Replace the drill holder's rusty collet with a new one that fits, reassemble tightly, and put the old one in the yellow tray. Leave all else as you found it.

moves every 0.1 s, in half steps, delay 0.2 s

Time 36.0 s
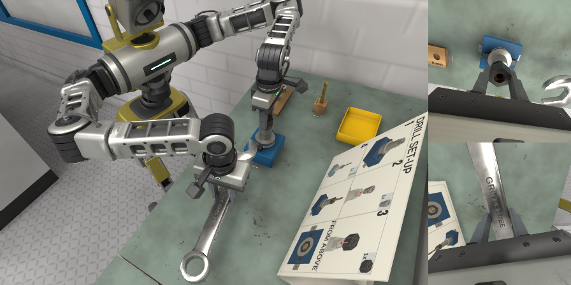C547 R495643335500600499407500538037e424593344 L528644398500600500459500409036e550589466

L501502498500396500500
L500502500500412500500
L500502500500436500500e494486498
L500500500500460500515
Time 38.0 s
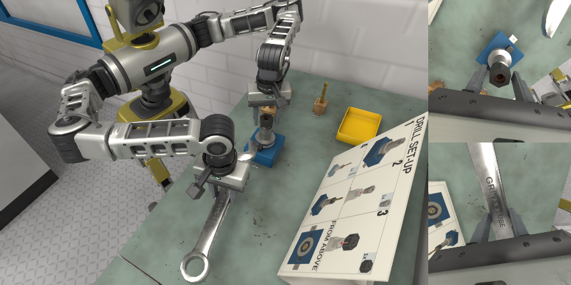C547 R495643335500600499407500538037e423593344 L528644398500600500403500525051e551594466

L498498499500620500500
L499500502500620500500
L499500502498620499500e501508498
L500500500498620499500
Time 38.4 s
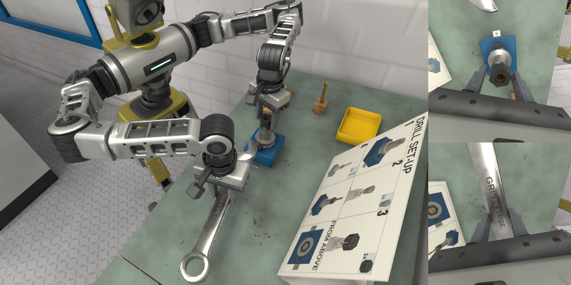C547 R495643335500600499407500538037e423593344 L528644397499600500449500586051e552595466

L500500500500620500500
L500500500500620500500e501508498
L499498502500622500500
L497500503500620500500
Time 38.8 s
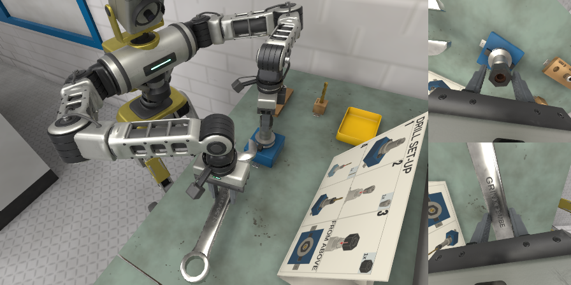C547 R495643335500600499407500538037e423593344 L528644398499600500534500594051e552598465

L499500502500606500500e502508501
L502498501498588499500
L500498503500564500500
L499500502500544500475
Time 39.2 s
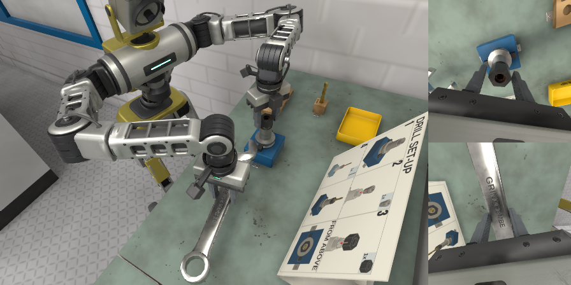C547 R495644335500600499407500538037e423593344 L528644398500600500592500539051e552600465

L498502499500524500500
L498502499500510500500
hold
hold
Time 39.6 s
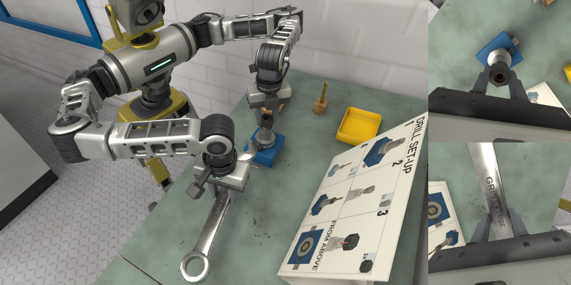C547 R495643335500600499407500538037e424593344 L528644398500600500599500512036e552601465

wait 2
L500502500500482500500
L500502500500458500500e500492506
L500502500500430500500
L500502500500410500500
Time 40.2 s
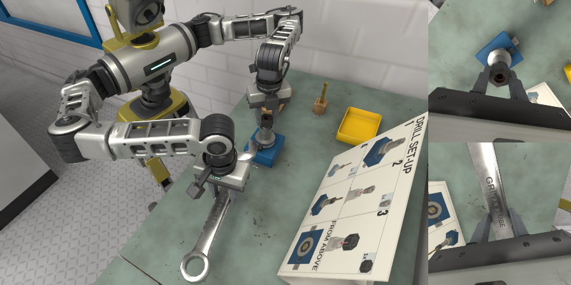C547 R495643335500600499407500538037e424593344 L528644398500600500599500516036e552601465

L501502498500394500500
L501502498500386500500e499490502
L501502498500382500500
L501502498500382500500
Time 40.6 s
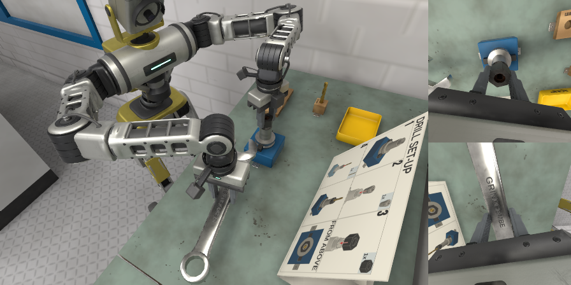C547 R495643335500600499407500538037e423593344 L528644398500600500564500577036e552599465

L501502498500382500500e499488504
L500502500500382500500
L500502500500382500500
L500500500500382500500e497488500
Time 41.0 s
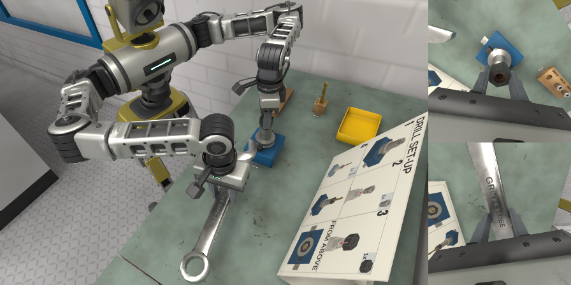C547 R495643335500600499407500538037e424593344 L528644398500600500484500599036e552596466

L501500498500382500500
L501500498500382500500
L501500498500382500500e497488500
L501500498500384500500
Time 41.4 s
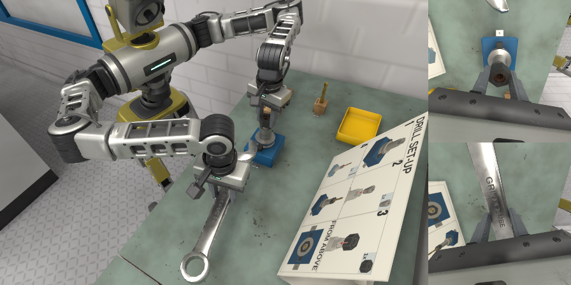C547 R495643335500600499407500538037e424593344 L528644398500600500421500561036e552595466

L501500498500384500500e496484502
L500500500500384500500
L500500500500384500500
L500500500500384500500e496484499
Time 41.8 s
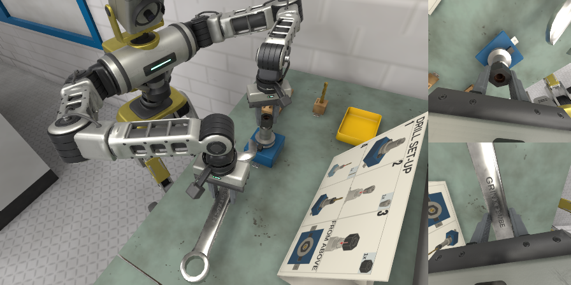C547 R495643335500600499407500538037e423593344 L528644398500600500402500481036e551592466

L500500500500382500500
L501498498500382500500
L501498498500384500500e493482499
L501498498500386500500
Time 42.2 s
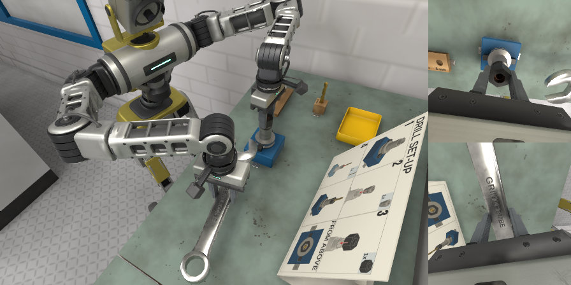C547 R495643335500600499407500538037e424593344 L528644398500600500450500413036e550589467

L501498498500398500500
L498498499500414500500
L498498499500436500500
L498500499500458500515e496488499
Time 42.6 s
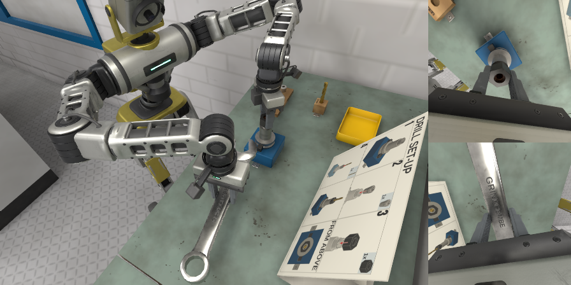C547 R495643335500600499407500538037e424593344 L528644398500600500536500407036e549586467

L500500497500486500500
L500498500500510500500
L502500501500540500500
L500500503500568500500
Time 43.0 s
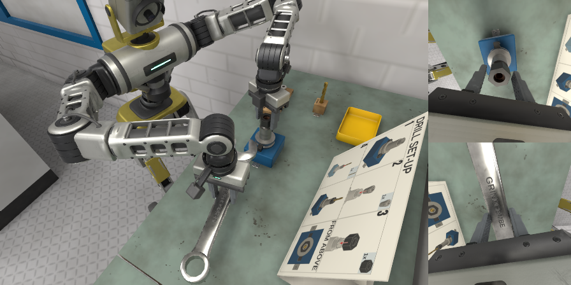C547 R495643335500600499407500538037e424593344 L528644397500600500558500419051e548584467

L500502503500594500500
L499500502500612500500e504512498
L499500502500620500500
L499500502500620500500
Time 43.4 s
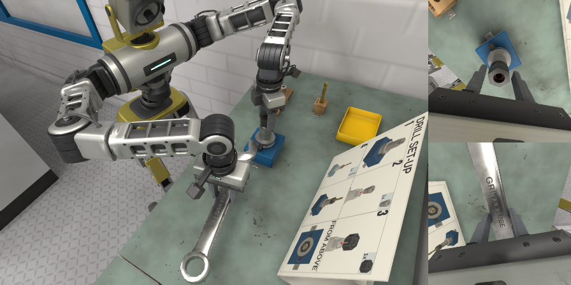C547 R495643335500600499407500538037e424593344 L528644398500600500516500401051e550587467

L502500501500620500500e504514498
L502500501500620500500
L500500500500620500500
L500500500500620500500e503514497
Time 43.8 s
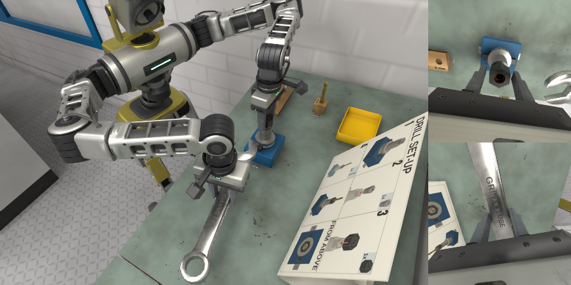C547 R495643335500600499407500538037e424593344 L528644398500600500426500433051e551591467

L500500500500622500500
L499498502498622499500e501508498
L499500502498620499500
L500500500500620500500
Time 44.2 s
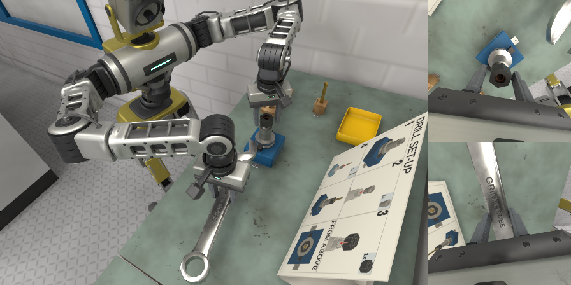C547 R495643335500600499407500538037e423593344 L528644398499600500401500515051e551594466

L500500500501620498500e501510496
L500500500500620500500
L499500502500620500500
L499502502500620500500e501508498
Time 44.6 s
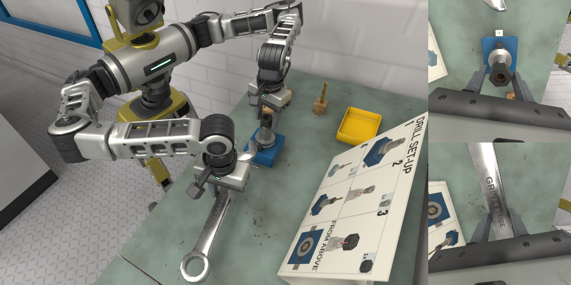C547 R495643335500600499407500538037e423593344 L528644398500600500440500580051e552596466

L498500499500622500500
L498498499500622500500
L500500500500620500500e501508498
L499500502500618500500
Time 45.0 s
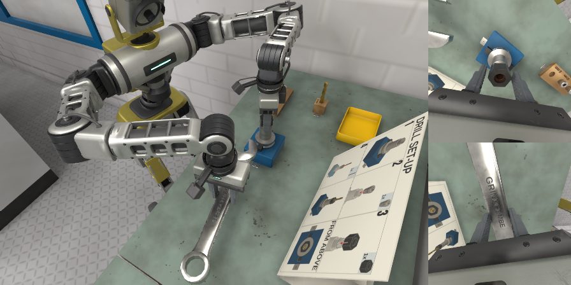C547 R495643335500600499407500538037e423593344 L528644397500600500535500594051e552598465

L500498500498606499500
L502500501500590500500
L500500503500566500500
L499500502499542502475e500498503
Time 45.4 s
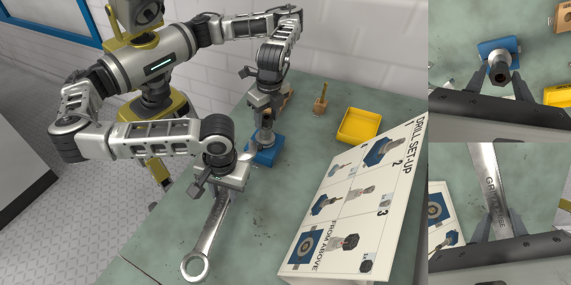C547 R495643335500600499407500538037e424593344 L528644397500600500592500539051e552600464

L500498500500522500500
L502498501500510500500
hold
hold
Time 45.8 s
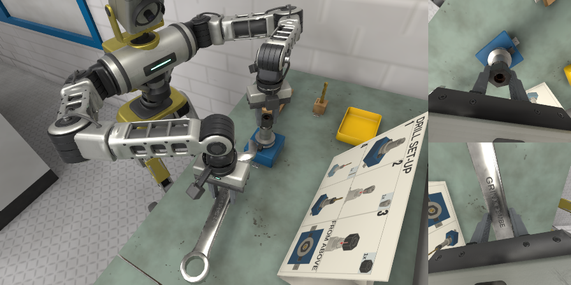C547 R495643335500600499407500538037e423593344 L528644398500600501599500512036e552600465

hold
hold
L502498501500480500500
L502498501500458500500
L502498501500432500500
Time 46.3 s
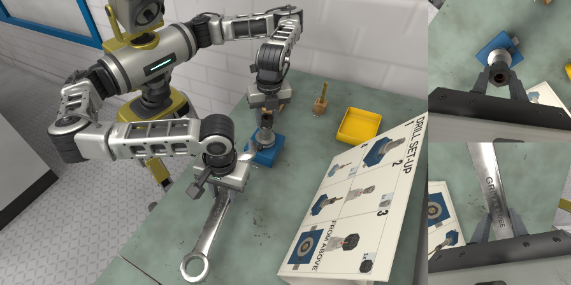C547 R495643335500600499407500538037e423593344 L528644398500600500599500512036e552600465

L502498501500410500500
L500498500500394500500e499486504
L500498500500386500500
L500498500500384500500
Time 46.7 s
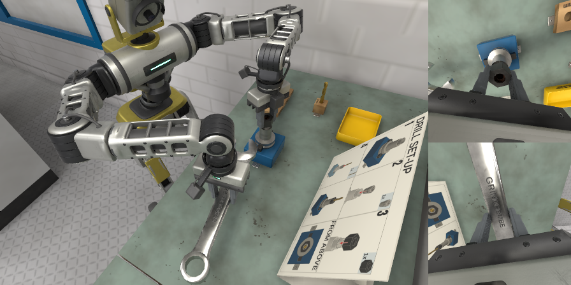C547 R495643335500600499407500538037e424593344 L528644398500600500572500570036e552599465

L500498500500384500500
L500498500500384500500e497486500
L498498499500382500500
L500498500500382500500
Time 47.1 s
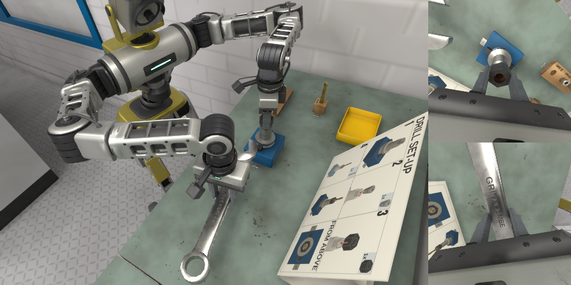C547 R495643335500600499407500538037e424593344 L528644398500600500505500600036e552598465

L500498500500384500500e497486500
L500498500500384500500
L500498500500384500500
L500498500500384500500e496486499
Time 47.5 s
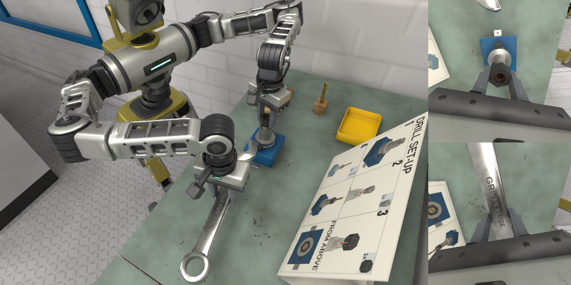C547 R495643335500600499407500538037e424593344 L528644398500600500421500561036e552595466

L501498498500384500500
L501498498500384500500
L501498498500382500500e496484499
L501498498500382500500
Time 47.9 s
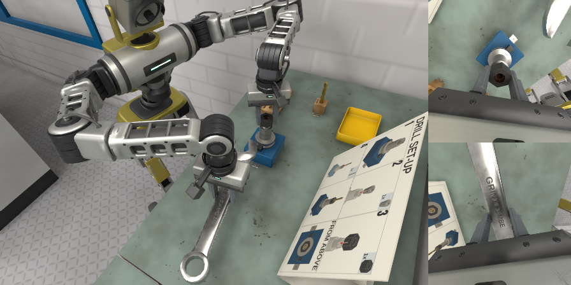C547 R495643335500600499407500538037e423593344 L528644398500600500400500491036e551593466

L501498498500384500500
L501498498500384500500e494482500
L501498498500384500500
L501498498500384500500
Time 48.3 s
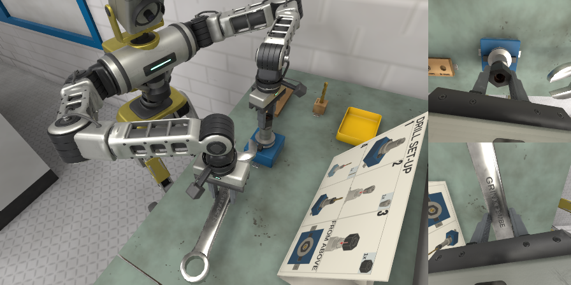C547 R495643335500600499407500538037e423593344 L528644398500600500441500419036e551590467

L501498498500386500500
L501498498500396500500e493482499
L501498498500412500500
L501498498500436500500
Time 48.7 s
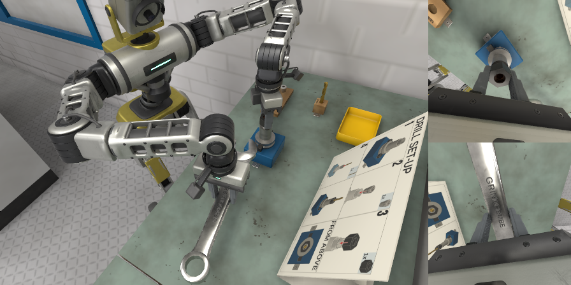C547 R495643335500600499407500538037e424593344 L528644398500600500529500404036e549586467

L501498498500460500515
L501498498500486500500
L501498498500508500500
L501498498500540500500
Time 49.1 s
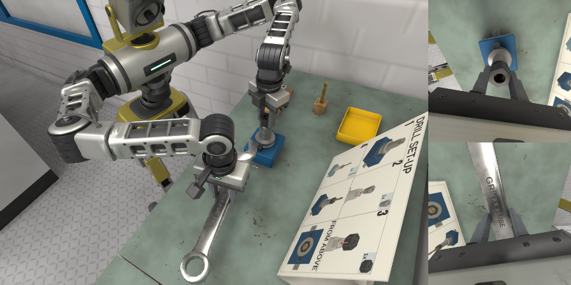C547 R495643335500600499407500538037e424593344 L528644398500600500558500419036e549585467

L500498500500570500500e503506500
L501498498500598500500
L500500500500614500500
L500500500500620500500e504514498
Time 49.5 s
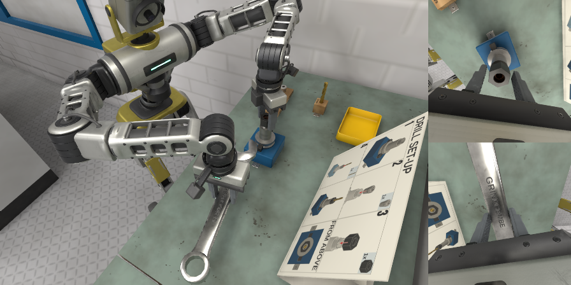C547 R495643335500600499407500538037e424593344 L528643398500600500526500404051e549586467

L499500502500620500500
L500500500500620500500
L502500501500620500500e504514498
L502500501500620500500
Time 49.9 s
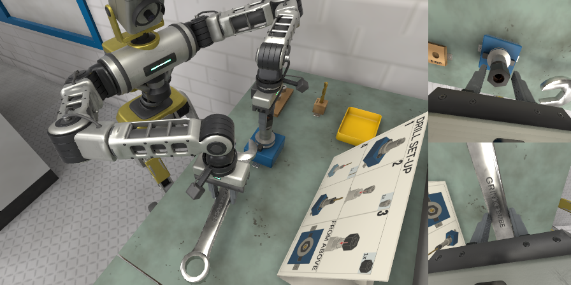C547 R495643335500600499407500538037e423593344 L528644397500600500434500425051e550590466

L499500502500622500500
L499500502500622500500e503512497
L500500500500620500500
L499500502498620499500
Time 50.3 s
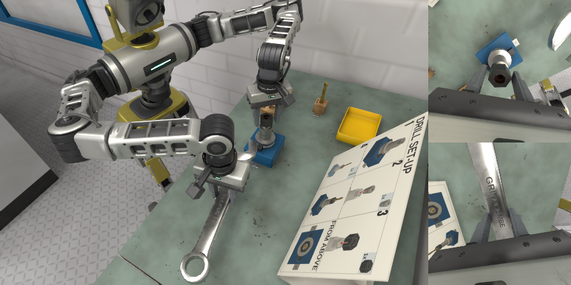C547 R495643335500600499407500538037e423593344 L528644397500600500400500504051e551593466

L499502502500620500500e503510503
L502500501500620500500
L500498500500620500500
L500498500500620500500e501508498
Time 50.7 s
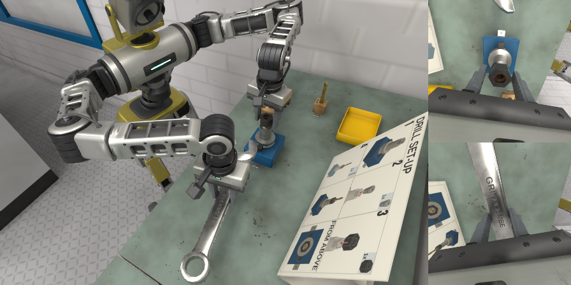C547 R495643335500600499407500538037e423593344 L528644398499600500431500572051e552595466

L500498500498622499500
L500500500498622499500
L499500502500620500500e501510498
L499500502500620500500
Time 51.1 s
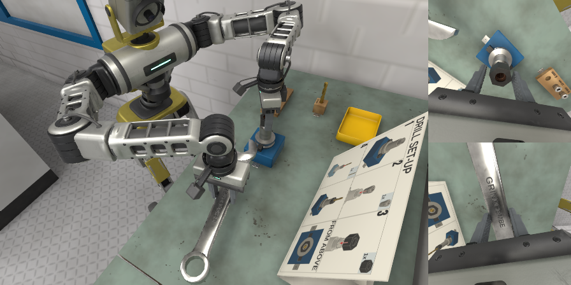C547 R495643335500600499407500538037e423593344 L528644397500600500524500597051e552598465

L499500502500618500500
L499500502500606500500e500502497
L500498500500590500500
L498498499498566499500
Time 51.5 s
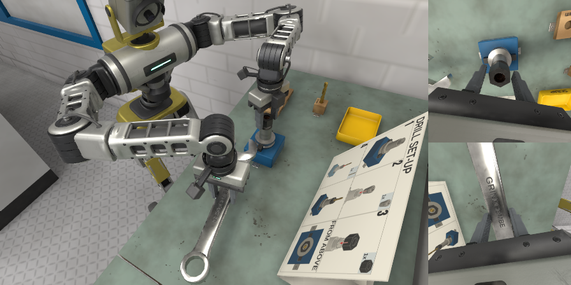C547 R495643335500600499407500538037e424593344 L528644398500600501588500547051e552600465

L499500502500542500475
L499500502500522500500
L499498502500510500500
hold
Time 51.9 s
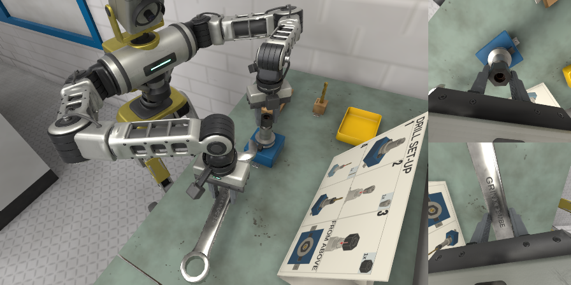C547 R495643335500600499407500538037e424593344 L528644398500600500599500513039e552600464

hold
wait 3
L500498503
hold
hold
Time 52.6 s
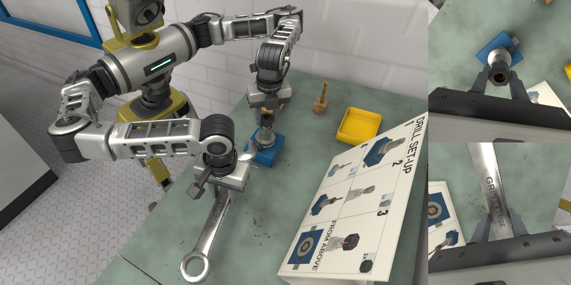C547 R495643335500600499407500538037e423593344 L528644398500600500599500512039e552600465

hold
L499498502500482500500
L499498502500460500500
L500498503500432500500
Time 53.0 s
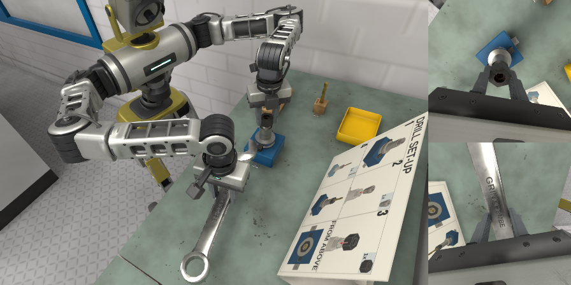C547 R495643335500600499407500538037e423593344 L528644398500600500599500513036e552600465

L500498503500410500500e499490502
L500498503500396500500
L502498501500388500500
L500500500500384500500e499490502
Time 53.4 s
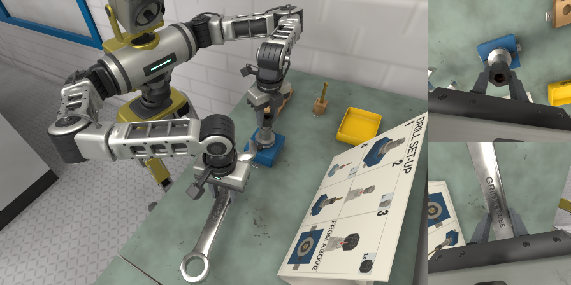C547 R495643335500600499407500538037e423593344 L528643398500600500584500555036e552599465

L500500500500384500500
L500498500500384500500e497486500
L500498500500384500500
L499498502500384500500
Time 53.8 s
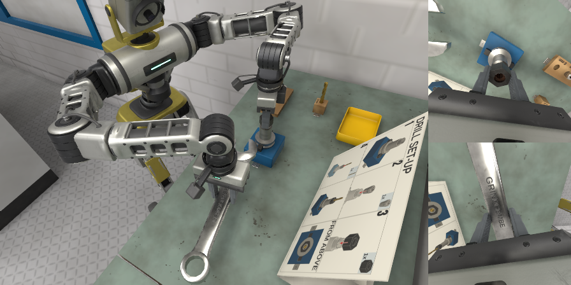C547 R495643335500600499407500538037e424593344 L528643398500600500516500599036e552598465

L499498502500382500500e497486503
L499498502500382500500
L499498502500384500500
L500500500500384500500e497486500
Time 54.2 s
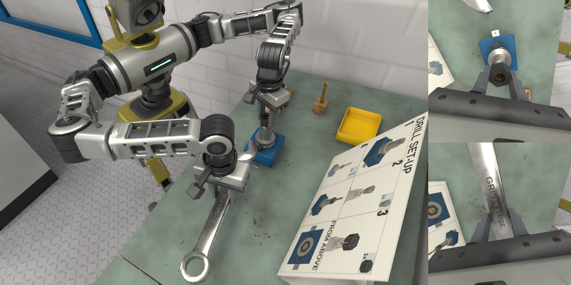C547 R495644335500600499407500538037e424593344 L528643398500600500436500577036e552595466

L500500500500384500500
L500500500500384500500
L500500500500384500500e496486502
L500500500500384500500
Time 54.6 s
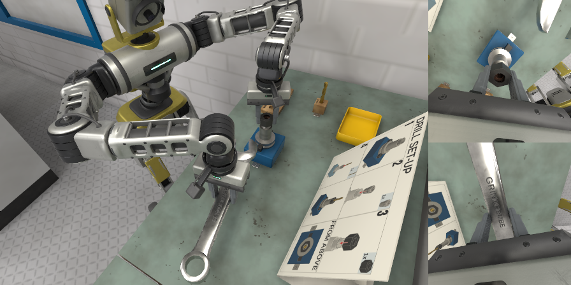C547 R495643335500600499407500538037e424593344 L528643398500600500400500491036e551592466

L500500500500384500500
L500500500500382500500e496484502
L500500500500382500500
L502500501500384500500
